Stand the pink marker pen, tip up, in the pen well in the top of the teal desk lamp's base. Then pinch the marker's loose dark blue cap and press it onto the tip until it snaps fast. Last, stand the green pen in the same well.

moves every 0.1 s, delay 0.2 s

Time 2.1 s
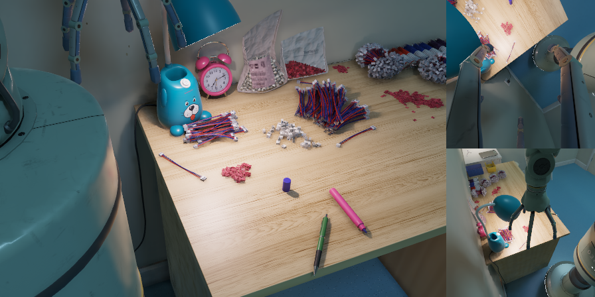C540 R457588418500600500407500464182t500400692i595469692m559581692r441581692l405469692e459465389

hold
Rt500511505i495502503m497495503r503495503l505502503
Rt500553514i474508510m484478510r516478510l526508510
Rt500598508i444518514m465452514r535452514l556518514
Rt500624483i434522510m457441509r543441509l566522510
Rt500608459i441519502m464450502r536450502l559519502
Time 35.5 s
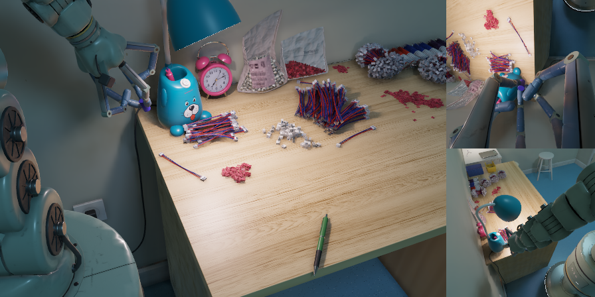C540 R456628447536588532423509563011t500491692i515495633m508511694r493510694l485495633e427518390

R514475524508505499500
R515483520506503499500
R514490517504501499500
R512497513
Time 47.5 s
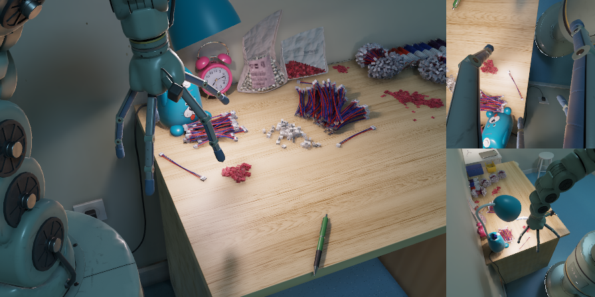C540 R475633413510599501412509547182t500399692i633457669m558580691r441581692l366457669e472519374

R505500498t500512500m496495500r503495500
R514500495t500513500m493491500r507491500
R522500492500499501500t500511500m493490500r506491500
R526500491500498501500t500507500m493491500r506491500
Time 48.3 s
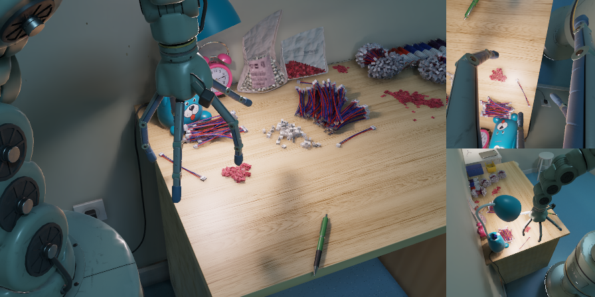C540 R488633408509600502411507545149t500417692i638455666m546563692r453565692l363455667e480521368

R535502488t500508500m493490500r506491500
R535502487500498500500t500508500m493490500r506491500
R535503487500498500500t500509500m493490500r506491500
R535504487499498500500t500509500m493490500r507491500
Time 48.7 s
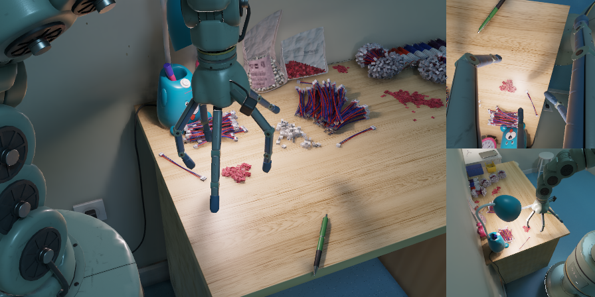C540 R502633404507600501410506542123t500427692i638455666m537550691r461554692l363456667e488524361

R536504488499498500500t500509500m493490500r507491500
R534505488500498501500t500509500m493490496r507490500
R533506489500498500500t500510500m493490488r507490499e513506498
R531507490500498500500t500509500m493491481r507490490e512505501
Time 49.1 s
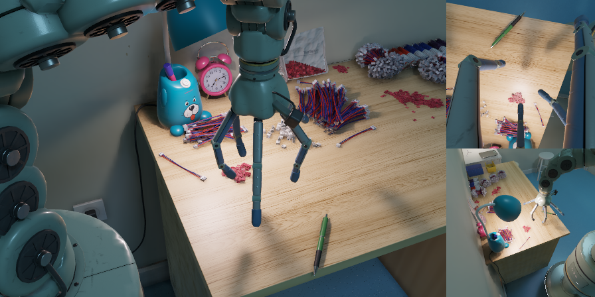C540 R516635398505600501408504539094t500439692i638455666m527538691r469542692l363456667e496528356

R530508490499498500500t500511500m493491480r507490482e512506502
R528509491500498500500t500512497m494492487r507491477
R526510492500498499500t500512489m494492494r506492484
R523511492499498499500t500511483r506492493
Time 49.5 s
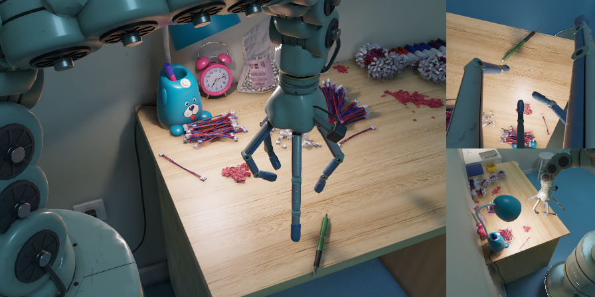C540 R529638393502600501407502537061t500452692i638455666m517523669r480527677l363456667e502532356

R520512493499498500500t500512479m497496500r505492499e510507508
R518512495t500511485m497496500r503496500e511504510
R515514496499498500500t500508493r503496500
R512512497500498500500t500505499
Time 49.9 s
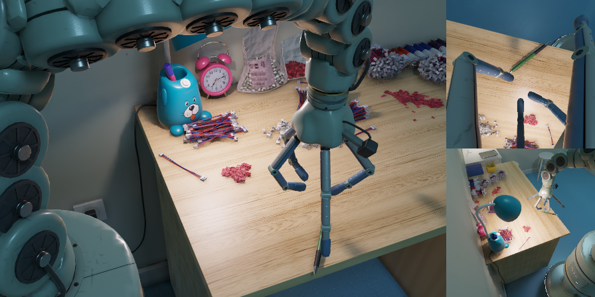C540 R539643390501600500406501534035t500470669i638455666m512516666r488517666l363456667e506536358

R510512498t500504500
R508513498500499500500t500504500
R506513499
R504512499t500504499i498501501m499498499r502498499l500500499
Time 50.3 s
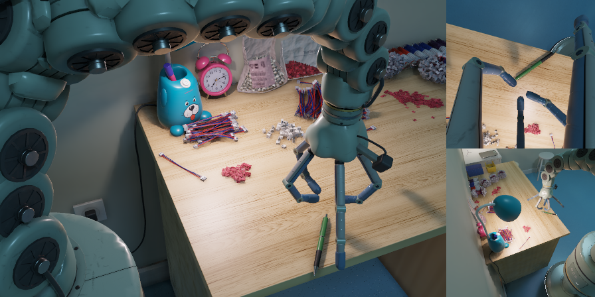C540 R543649388500600500405500532026t500478666i638455666m510514665r490514666l363456667e510540361

R503511499t500503500i500500499m500501500r500500499l499500498
R501510500t500502499i501500500m499499499r501499499l498499498
R500508500t500501500i502499499m501501500r499501500l497499497
R500505499e502499500
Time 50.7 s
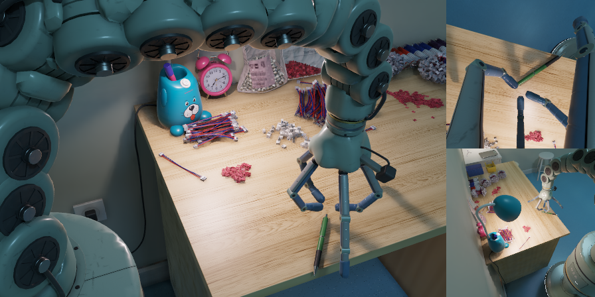C540 R545654388500600500405500531022t500482665i637456666m510513665r490513665l368457671e511544362

R500503499l495498495e504496501
Rl495498495e501498500
hold
Rl495498495
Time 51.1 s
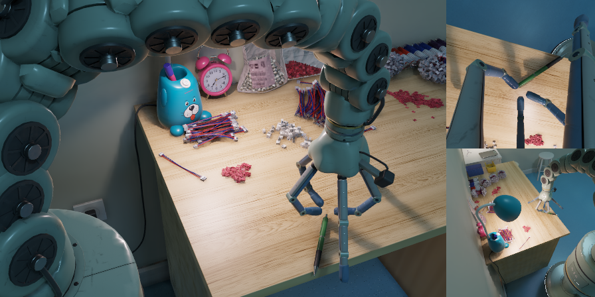C540 R545656388500600499405500531022t500483665i639455665m510514665r490514665l367457670e512544363

Rl495498495
hold
R500502500501500500500l495498495
R500505500502500499500
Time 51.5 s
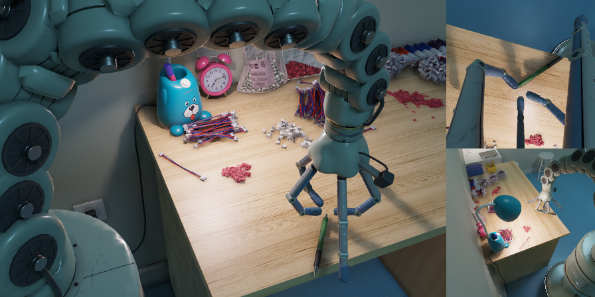C540 R545656388500600500405500531022t500483665i638455665m510514665r490514665l365456669e512545363

R500506500503500499500
R500505500503500499500
R499505499
R499505499
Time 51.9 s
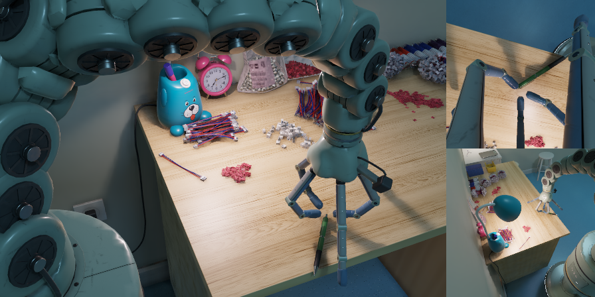C540 R545658388501600503405500531022t500483665i638455666m510514665r490514665l363456667e513545361

R500506500
R500506500
R500506501
R500505500
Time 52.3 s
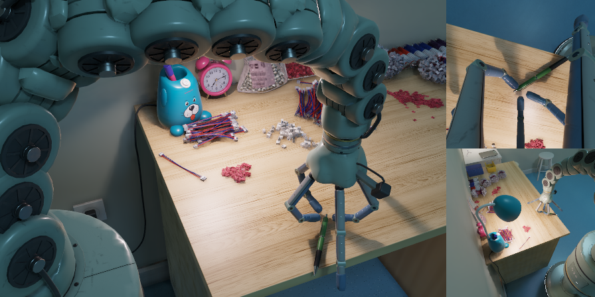C540 R545660388501600504405500531022t500483665i638455666m510514665r490514665l363456667e513547360

R500505500
R500505500
R500505500
hold
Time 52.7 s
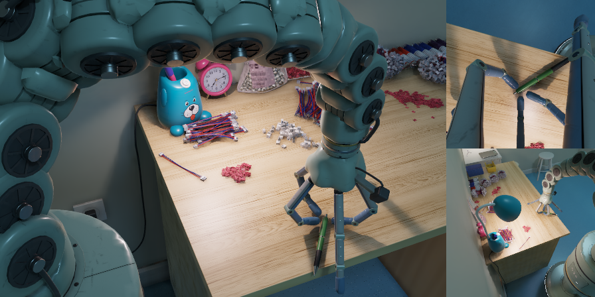C540 R545662388501600504405500531022t500483665i638455666m510514665r490514665l363456667e514548360

R500502500
hold
R499502500
hold
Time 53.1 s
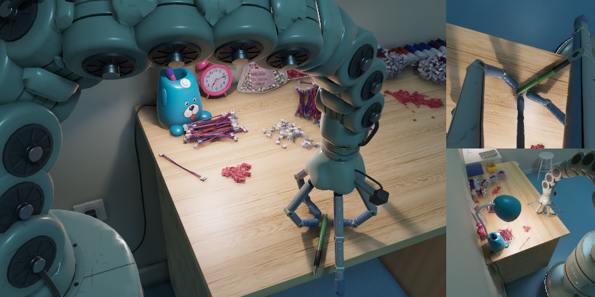C540 R545663388502600504405500531022t500483665i638455666m510514665r490514665l363456667e514549361

R500502500
R500502500
hold
R500502500m500500501
